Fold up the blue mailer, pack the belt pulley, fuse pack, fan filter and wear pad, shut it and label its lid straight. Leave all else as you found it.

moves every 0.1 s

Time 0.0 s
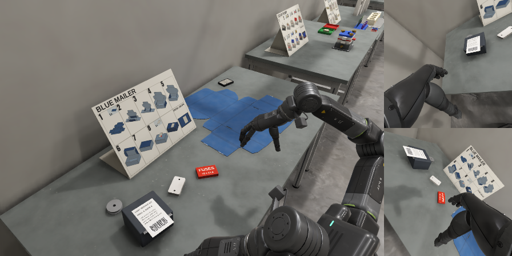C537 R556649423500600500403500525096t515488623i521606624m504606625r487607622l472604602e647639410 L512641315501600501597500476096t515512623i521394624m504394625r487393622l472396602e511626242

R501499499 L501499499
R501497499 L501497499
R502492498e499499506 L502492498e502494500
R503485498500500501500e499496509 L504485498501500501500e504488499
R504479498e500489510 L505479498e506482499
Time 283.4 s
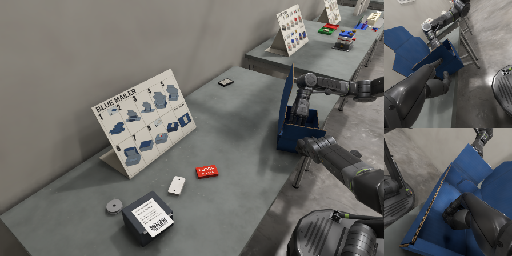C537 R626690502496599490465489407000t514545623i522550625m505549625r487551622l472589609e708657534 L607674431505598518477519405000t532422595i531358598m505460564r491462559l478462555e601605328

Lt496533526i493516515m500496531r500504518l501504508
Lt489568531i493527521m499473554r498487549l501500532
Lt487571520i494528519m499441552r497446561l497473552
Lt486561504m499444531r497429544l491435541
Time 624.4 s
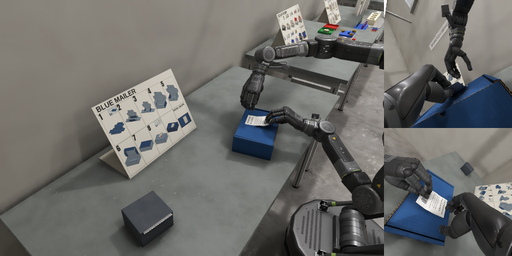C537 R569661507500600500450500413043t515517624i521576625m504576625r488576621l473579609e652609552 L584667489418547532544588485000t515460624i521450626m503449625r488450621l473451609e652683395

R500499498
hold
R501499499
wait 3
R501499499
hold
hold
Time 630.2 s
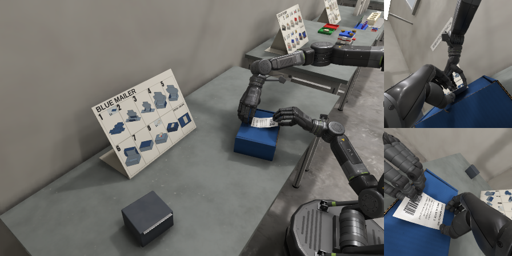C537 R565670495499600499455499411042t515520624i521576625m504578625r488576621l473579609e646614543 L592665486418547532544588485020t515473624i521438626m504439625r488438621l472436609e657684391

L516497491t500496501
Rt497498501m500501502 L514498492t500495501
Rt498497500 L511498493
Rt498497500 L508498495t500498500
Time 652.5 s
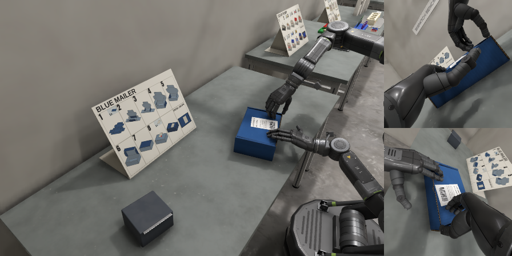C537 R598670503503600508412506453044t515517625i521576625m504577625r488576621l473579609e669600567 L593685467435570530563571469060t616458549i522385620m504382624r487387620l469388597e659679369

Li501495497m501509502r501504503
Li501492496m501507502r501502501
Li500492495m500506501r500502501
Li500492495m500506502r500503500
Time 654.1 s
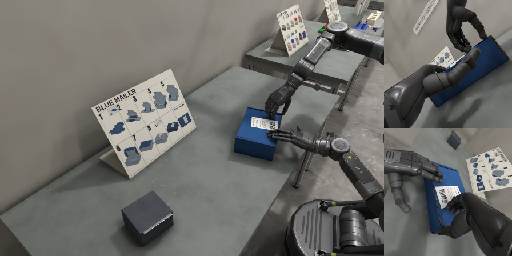C537 R597670502502600508412506453043t515518625i521575625m504577625r488576621l473579609e668600566 L593685467435570530563571469061t616458549i523383619m505381623r487385620l469388597e659680369

R499502497i501506501 Li499501500m500506500r500493494
R499502496 Li499500500m499506501r499493494
R498502495 Lm499506503r498494495
R498502495i501508501 Li500499499m499507505r499503501
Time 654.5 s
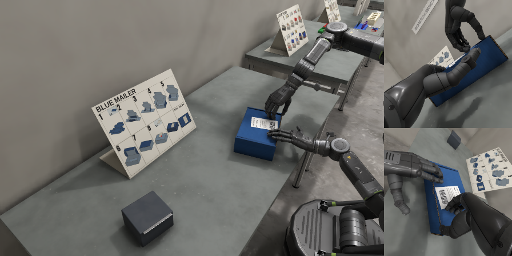C537 R597670501502600508412506453042t515518625i520573625m504577625r488576621l473579609e667600566 L593686467436571530563571469064t616458549i522381618m503379621r487378614l469388597e659680369

R499500499500500500500 L499500499500500500500m500508506r500506504
R500501500i502510501 Li502499499m501508506
Ri502510501 Li503496497m502510505r500504503
L499502500i503492495m502509503r500502501
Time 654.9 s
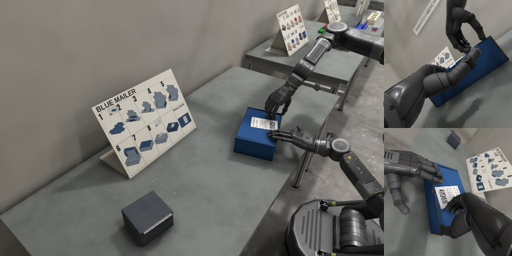C537 R597670501502600508412506453043t515518625i521574625m504577625r488576621l473579609e667600566 L593685467435570530562572469062t616458549i523383619m504380625r486384618l469388597e659679369

Ri501510501 Li502493496m502507501
Li499499500m502502499
R499502498500499499500i501510500 Li498503502m502499497
L500503500m501499497
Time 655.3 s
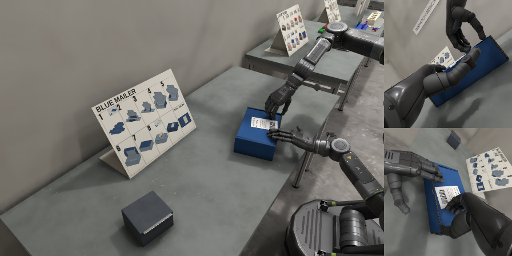C537 R597670501502600508412506453043t515518625i521575625m504577625r488576621l473579609e667600566 L593686467435570530563571469064t616458549i523380617m505379623r486384618l469388597e659680369

R499503498i501511500 L500504500r501501501
L500505500i500502501m499502500r501502502
R500503498 L499505500i500503501m497504502r501504503
L499506500m496506505r501507504
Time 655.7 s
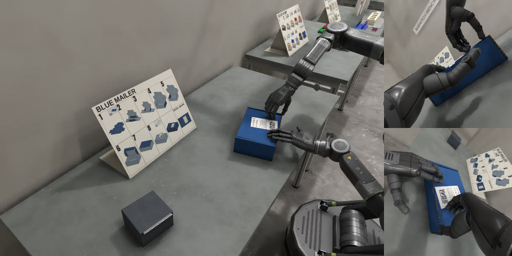C537 R597670501502600508412506453043t515518625i521576625m504577625r488576621l473579609e667600566 L593686467435570530563572469064t616458549i522381618m505378620r486382618l469388597e660680369

R499504497 L499507500i500501500m496508506r502509504
L499508499i501497499m497508506r502510503
R498504496i502510501 Li501494496m499509505r502507502
R498504495 Li502492495m500511504r502505501
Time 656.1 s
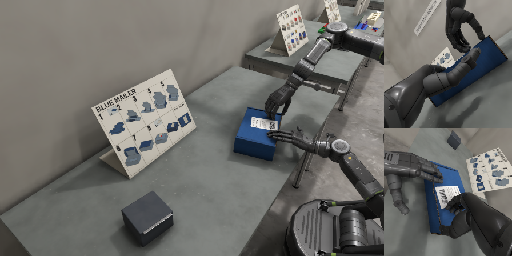C537 R597671501502600508412505453043t515518625i521575625m504577625r488576621l473579609e667601566 L593686467434569531561573469064t616458549i522381618m503378624r486383619l469388597e660680369

Li502493495m501512503r503506501
R499504495 Li501500500m502508502
R499504494i502513502 Li499504503m503506501r502508502
Lm503507501r501509503
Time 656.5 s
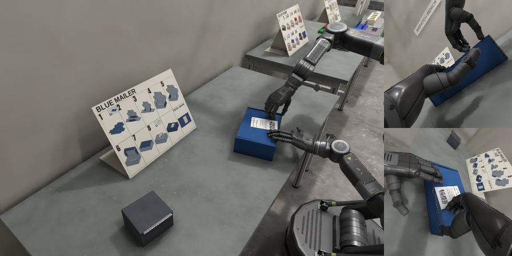C537 R597671501502600508412505453042t515518625i520574625m504577625r488576621l473579609e667601566 L593686467434569530561573469065t616458549i524380618m504377622r488383617l469388597e660680369

R499505494 L499507500i498504502r500511504
R499505494i503516501 Li498506503m502509502r499512506
Li497509504m501512503r499511506
Ri504518500 Li497510505m501513504r498510506
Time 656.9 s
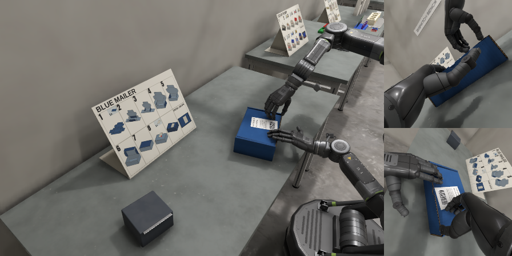C537 R596670501502600508412505453042t515518625i520572626m504577625r488576621l473579609e666601565 L593686467434568530561573469063t616458549i522382619m505380622r486384619l469388597e660680369

Li498510505m500514505r499512505
Ri504519500 Li499508504m500513506
Ri504519500 Li501508504m500511506r501510503
Li502506503m500510505r502506501
Ri504520501 Li504505502m500508504r503503500
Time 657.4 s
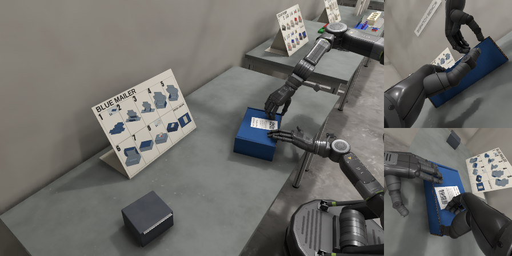C537 R596671501502600509412505454042t515518625i521574625m504577625r488576621l473579609e666601565 L593686468433568531561573470061t616458549i521384620m504381624r486386620l469388597e660680369

Li505502501m500507502r503501498
Ri505520501 Li505498499m500507501r503501498
R499505493i505521500 Li505493496m499505500r502501499
Li504493496m498505500r500501501
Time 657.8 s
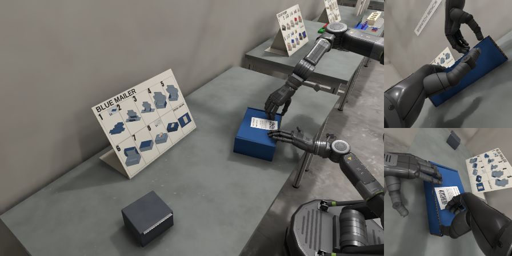C537 R596670500501600508412505453047t515518625i523583626m504577625r488576621l473579610e666601565 L593686467434568531561573470064t616458549i525381618m505378622r489384616l469388597e660680369

R499506495 Li501493495m498507501r498503504
R499506497i501507500 Li497495497m498511503r496507506
R498506496i500504500 Li496503502m498514505r495508506
Ri500501500 Li497505503m499515506r495512506
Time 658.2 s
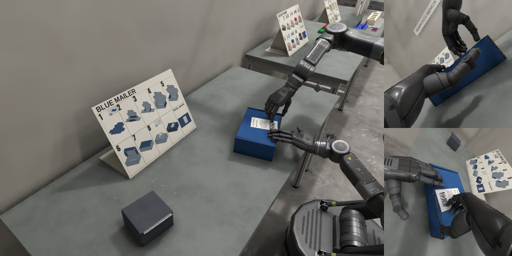C537 R596670499501600507412504453049t515518625i523587626m504577625r488576621l473579610e666601565 L594687467434569530561573469066t616458549i524377615m503378621r486381618l469388597e660680369

R498506496i499500500 Li499506503m500514506r497515506
Ri499499501 Lm502513506r498512504
Ri499498501 Li499503502m503513506r500507502
Ri500497501 Li499504502m505513505r501503500
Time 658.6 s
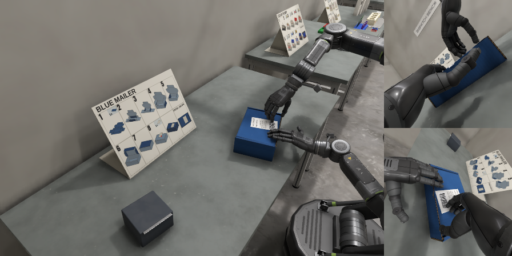C537 R595670498501600507412504453047t515518625i522583626m504577625r488576621l473579610e665601564 L593686468434568531561573469063t616458549i523382618m503380623r485384619l469388597e660680369

Ri500496500 Li499508504r503501499
Ri500495500 Lm505514504r503501499
Ri500494500 Li498508504m504513503r503503499
Ri500494500 Li497508504m502511503r501504500
